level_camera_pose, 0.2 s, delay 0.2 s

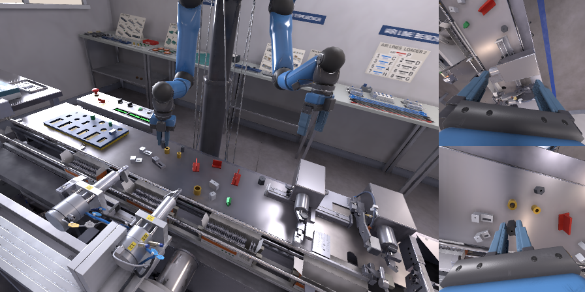R -173 541 749, -1 100 -2, 100 1 0, 20. L 360 338 629, 2 98 -21, 82 10 56, 94. Base. Camera 1523, 7 58 81, 99 -12 0
R457635437499600498600501500020 L590585407502598479582510556094 B500500500

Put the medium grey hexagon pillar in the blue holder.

R433635448496600498600504502000
